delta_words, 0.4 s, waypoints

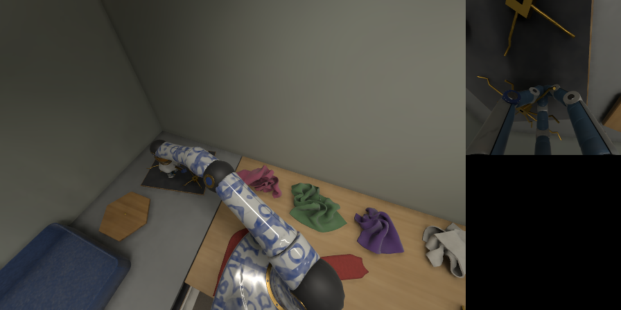R -329 736 454, -12 98 15, -81 0 -59, 0, tips 0 -6 146, 5 3 147, -5 1 146. Base. Head 20 52. Camera 1609, 0 79 61, 100 0 0

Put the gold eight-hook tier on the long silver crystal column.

R down 8 near 1 open 6t500511494i483490488m515493490
